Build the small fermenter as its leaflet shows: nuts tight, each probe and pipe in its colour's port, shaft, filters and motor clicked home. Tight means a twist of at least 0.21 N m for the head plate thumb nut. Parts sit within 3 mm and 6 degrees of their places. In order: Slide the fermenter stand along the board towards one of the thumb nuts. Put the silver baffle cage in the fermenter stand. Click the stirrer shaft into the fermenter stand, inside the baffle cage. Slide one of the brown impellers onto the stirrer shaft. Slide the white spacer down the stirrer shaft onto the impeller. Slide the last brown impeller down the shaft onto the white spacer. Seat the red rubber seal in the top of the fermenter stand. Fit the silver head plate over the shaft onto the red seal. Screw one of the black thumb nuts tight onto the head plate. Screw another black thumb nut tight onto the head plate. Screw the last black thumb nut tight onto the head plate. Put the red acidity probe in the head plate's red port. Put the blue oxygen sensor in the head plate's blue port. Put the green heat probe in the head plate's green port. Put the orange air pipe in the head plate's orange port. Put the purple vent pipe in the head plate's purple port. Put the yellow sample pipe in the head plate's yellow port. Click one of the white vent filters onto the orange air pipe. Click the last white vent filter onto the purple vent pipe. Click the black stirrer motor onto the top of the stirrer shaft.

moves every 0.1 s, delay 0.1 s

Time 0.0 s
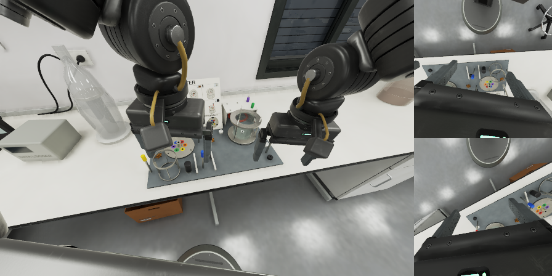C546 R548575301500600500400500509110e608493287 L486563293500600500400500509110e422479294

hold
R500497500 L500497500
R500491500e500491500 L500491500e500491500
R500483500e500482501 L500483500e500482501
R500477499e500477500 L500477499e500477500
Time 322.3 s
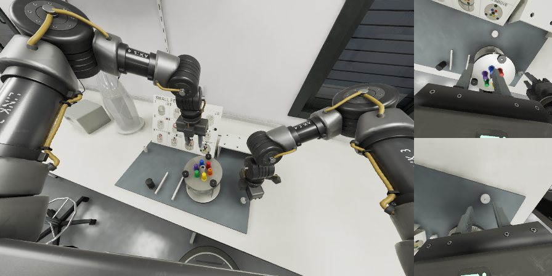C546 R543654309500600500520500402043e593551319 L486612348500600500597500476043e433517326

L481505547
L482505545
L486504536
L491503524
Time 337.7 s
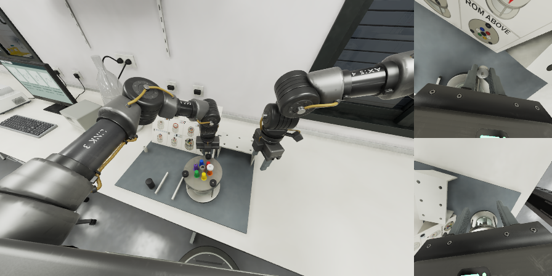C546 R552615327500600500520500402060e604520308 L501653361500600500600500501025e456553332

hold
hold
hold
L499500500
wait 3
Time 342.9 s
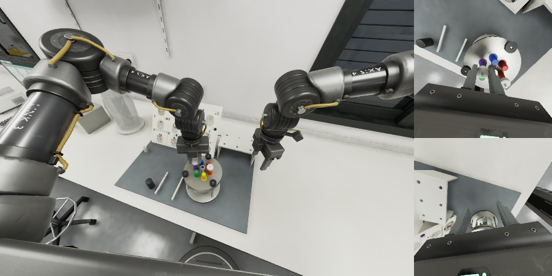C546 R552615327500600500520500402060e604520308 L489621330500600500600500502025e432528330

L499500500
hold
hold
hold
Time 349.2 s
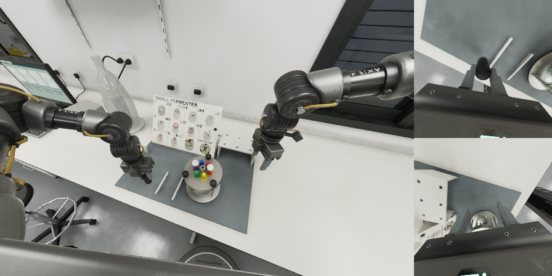C546 R552615327500600500520500402060e604520308 L432647325500600500600500502031e380547314

L515481500500496500500
L523470500500494500500
L529462500500492500500
L532457499500491500500e528466509
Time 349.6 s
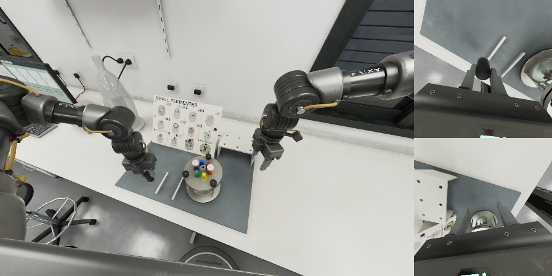C546 R552615327500600500520500402060e604520308 L437640325500600500600500507031e384542316

L534456499500491500500
L533457499500492500500
L532458499499492500500
L533458500499491500500
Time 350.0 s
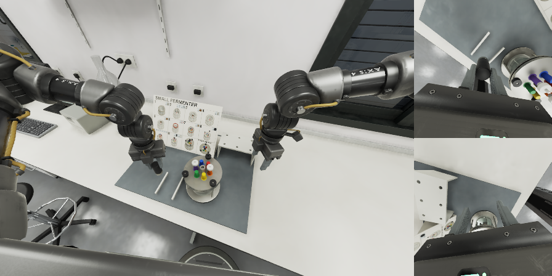C546 R551615327500600500520500402060e604520308 L451621325500600500598500520031e395528319

L535459501500490500500
L539461501500490500500e534469499
L542465500500491500500e538472499
L546473501500491500500e542480501
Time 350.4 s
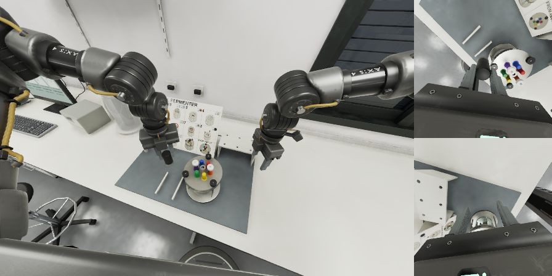C546 R552615327500600500520500402060e604520308 L466604325500600500594500534031e408515320

L550481501500490500500e546487504
L552494502500490500500e549496506
R500500500 L549507502500492499500e547505508
L535524501500495499500e536517511
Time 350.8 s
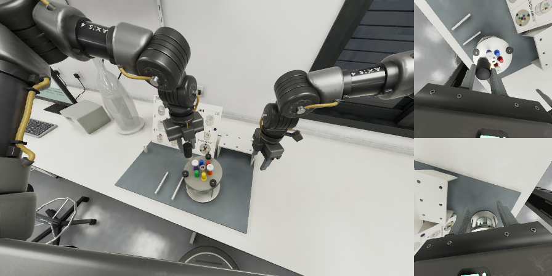C546 R551615327500600500520500402060e604520308 L486596326500600500588500547031e428509322

L518536501500497500500e522525513
L505536500e511525511
L499526501e503519508
L497514500e500509504
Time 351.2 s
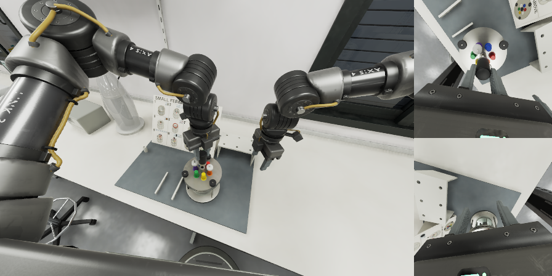C546 R551615327500600500520500402060e604520308 L497608326500600499586501552031e439517326

hold
hold
hold
hold
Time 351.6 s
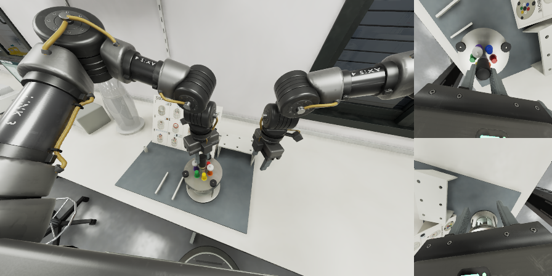C546 R552615327500600500520500402060e604520308 L496612327500600499586500552031e440520327

hold
hold
L500499500
L501501500
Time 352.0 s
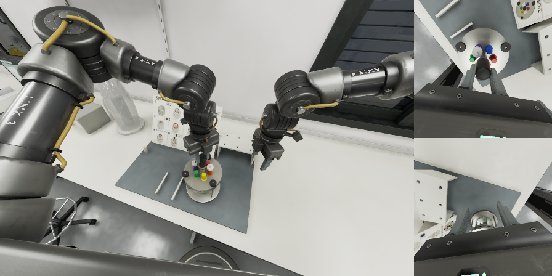C546 R551615327500600500520500402060e604520308 L496612326500600499586500552031e439520327

L501505500
L500508499
L500507500
L499506500
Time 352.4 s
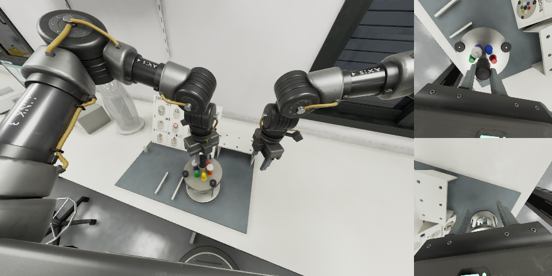C546 R551615327500600500520500402060e604520308 L496614327500600499586501552031e440521328

L499506499
L499504499
hold
L500500500
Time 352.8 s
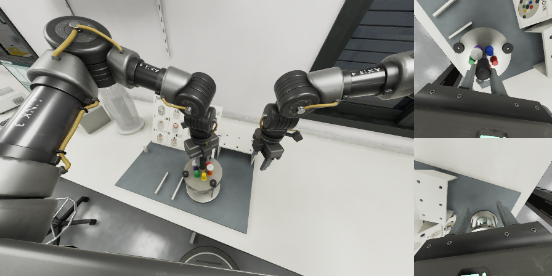C546 R551615327500600500520500402060e604520308 L496616326500600499586500552031e440523328

hold
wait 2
L500502500
L500504500
L500505499
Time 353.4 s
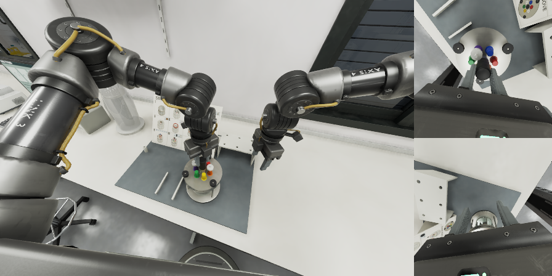C546 R551615327500600500520500402060e604520308 L496617327500600499586500552031e440524329

L499505499
hold
hold
hold
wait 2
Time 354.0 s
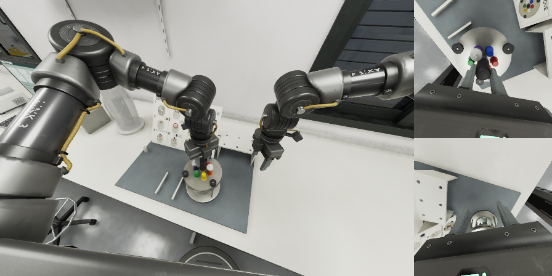C546 R551615327500600500520500402060e604520308 L496618327500600500586500552031e440524329

L499501500
L499499500
L499498500
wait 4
L499500500
L499501500
hold
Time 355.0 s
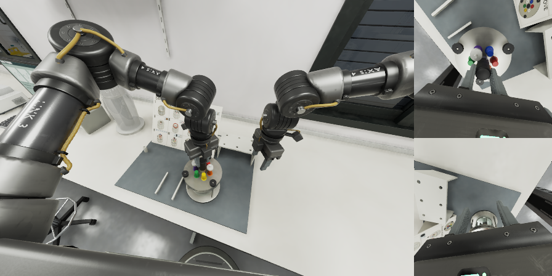C546 R551615327500600500520500402060e604520308 L496618327500600500586500552031e440524329

L499502500500500500514
L499502500500500500513
hold
hold
L500498500
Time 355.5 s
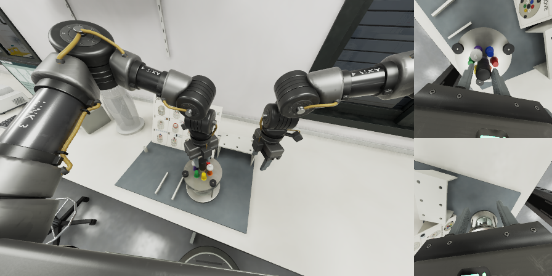C546 R551615327500600500520500402060e604520308 L496618327500600500586500552044e440525329

L501487500
L500477502
L491474513
L480477525500500500516
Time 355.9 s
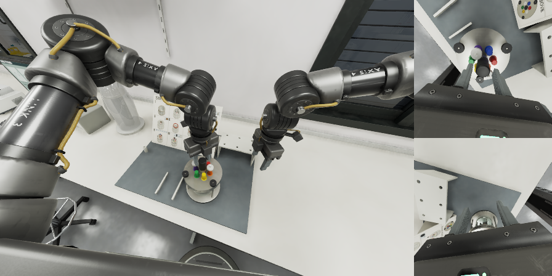C546 R551615327500600500520500402060e604520308 L496615327500600499586500552044e439521328

L470487536
L464498542e472498497
L463505545
L464508544
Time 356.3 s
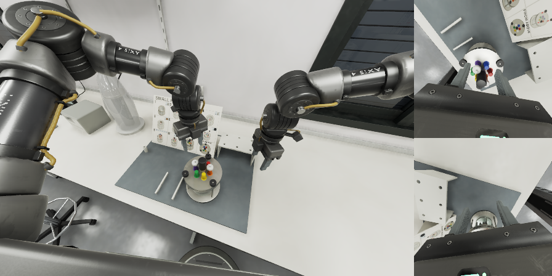C546 R551615327500600500520500402060e604520308 L485608341500600499586500552060e429518326

L465512542
L467513540
L473512532
L480509522
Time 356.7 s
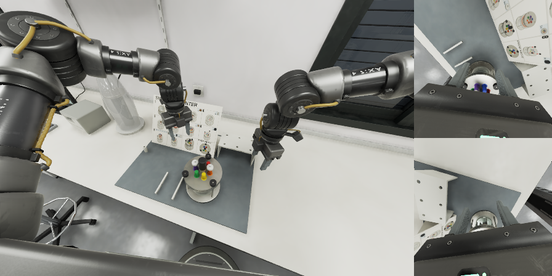C546 R551615327500600500520500402060e604520308 L470612359500600499586500551060e421522327

L491505510
hold
L501500499501500500500
hold
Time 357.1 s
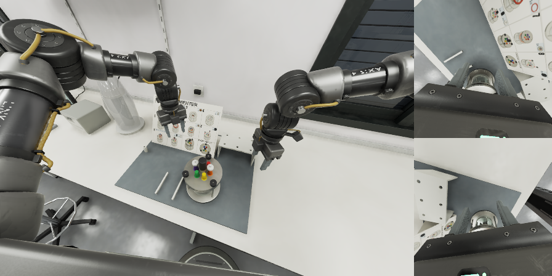C546 R552615327500600500520500402060e604520308 L464614364500600499586500552060e420524327

L500500500
hold
hold
hold
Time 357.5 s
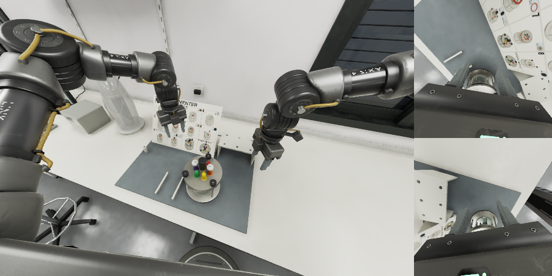C546 R551615327500600500520500402060e604520308 L464614365500600500586500552060e420524327

L501500500
hold
hold
hold
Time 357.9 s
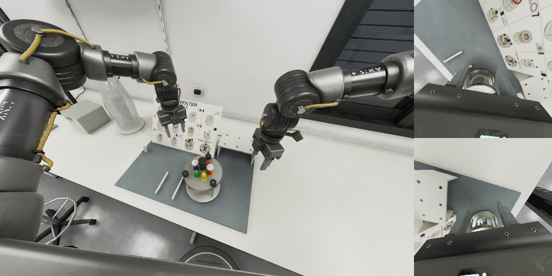C546 R551615327500600500520500402060e604520308 L464614365500600500586500552060e420524327

hold
hold
hold
hold
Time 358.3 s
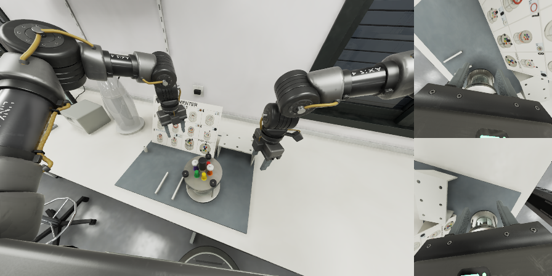C546 R551615327500600500520500402060e604520308 L464614365500600500586500552060e420524327

hold
hold
hold
hold
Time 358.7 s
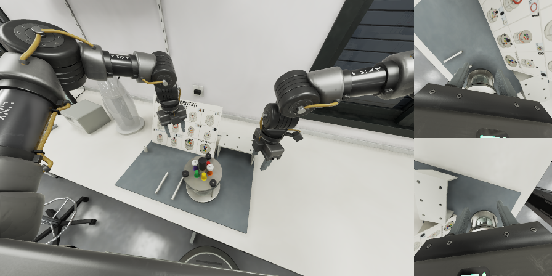C546 R551615327500600500520500402060e604520308 L464614365500600500586500552060e420524327

done
